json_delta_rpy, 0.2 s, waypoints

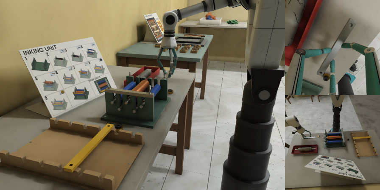R 390 -477 63, 1 0 -100, -100 7 -1, 39, tips 0 -10 197, 30 17 201, -29 17 201. Camera 179 836 457, 24 -90 -37, -97 -26 0

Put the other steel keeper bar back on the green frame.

{"arm": {"position": {"x": -0.3, "y": 0.7, "z": 2.6}, "rotation": {"roll": 0.0, "pitch": 0.3, "yaw": -0.5}, "grip": 0.14, "thumb": {"thumb_x": 0.0, "thumb_y": 17.6, "thumb_z": -6.9}, "index": {"index_x": -9.3, "index_y": -15.6, "index_z": -3.4}, "middle": {"middle_x": 8.8, "middle_y": -16.2, "middle_z": -3.3}}}
